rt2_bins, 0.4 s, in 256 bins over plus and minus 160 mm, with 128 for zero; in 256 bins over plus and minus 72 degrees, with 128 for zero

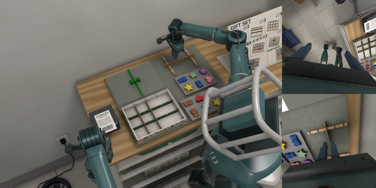R 382 -617 938, 0 0 -100, 63 -77 0, 12. L 477 158 1189, 0 0 -100, 0 -100 0, 110. Base. Camera 186 483 2147, 21 -55 -81, -96 -26 -7

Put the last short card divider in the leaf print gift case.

0 112 114 99 128 128 129 227 128 128 128 128 128 128 0 128 128 128
